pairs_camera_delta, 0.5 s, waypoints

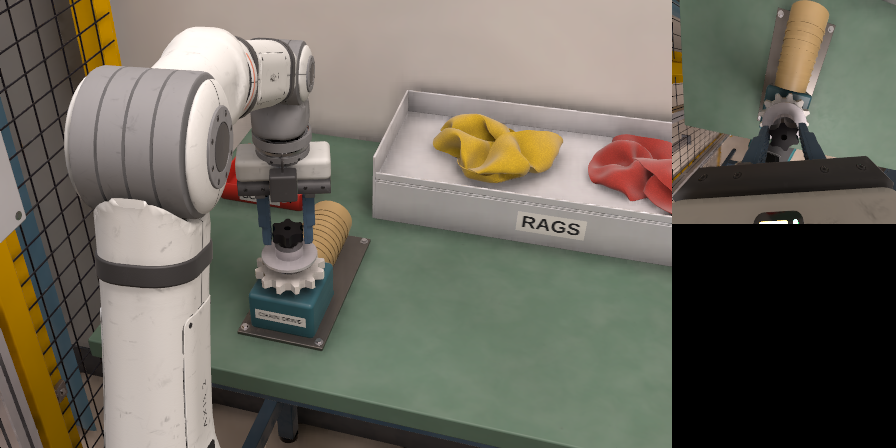R -61 11 1034, 1 81 59, 100 -3 2, 41. Camera 1612, -2 -81 -59

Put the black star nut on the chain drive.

position x=+0 y=+1 z=+1 rotation rx=+0.0 ry=+0.6 rz=+0.4 grip=+15
